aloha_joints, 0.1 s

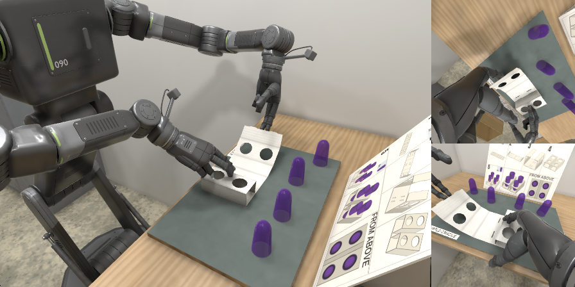R joints 67 25 -96 107 -159 57 -68, 448 61 921, 4 50 -86, 100 0 4, 96, tips 15 -12 123, 24 106 124, 6 107 125, -10 40 66, -22 39 60. L joints 59 49 -51 80 88 -91 114, 510 247 1001, 0 -86 -50, 0 -50 86, 96, tips 15 12 123, 24 -106 124, 6 -107 125, -10 -40 66, -21 -39 60. Torso joints 369. Base. Camera 789 -456 1359, -46 73 -52, 85 52 -3
[1.032, 0.851, -0.887, 1.399, 1.544, -1.591, 1.998, 1.00, 0.015, 0.012, 0.123, 0.024, -0.106, 0.124, 0.006, -0.107, 0.125, -0.010, -0.040, 0.066, -0.021, -0.039, 0.060, 1.174, 0.442, -1.670, 1.868, -2.782, 0.990, -1.194, 1.00, 0.015, -0.012, 0.123, 0.024, 0.106, 0.124, 0.006, 0.107, 0.125, -0.010, 0.040, 0.066, -0.022, 0.039, 0.060, 0.369, 0.000, 0.000, 0.000]

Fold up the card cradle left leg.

[1.009, 0.842, -0.892, 1.394, 1.533, -1.566, 1.991, 1.00, 0.015, 0.012, 0.123, 0.024, -0.105, 0.124, 0.006, -0.106, 0.126, -0.010, -0.041, 0.066, -0.022, -0.039, 0.060, 1.174, 0.436, -1.677, 1.843, -2.737, 0.972, -1.207, 1.00, 0.015, -0.012, 0.123, 0.023, 0.106, 0.124, 0.002, 0.104, 0.127, -0.010, 0.040, 0.067, -0.021, 0.039, 0.060, 0.368, 0.000, 0.000, 0.000]
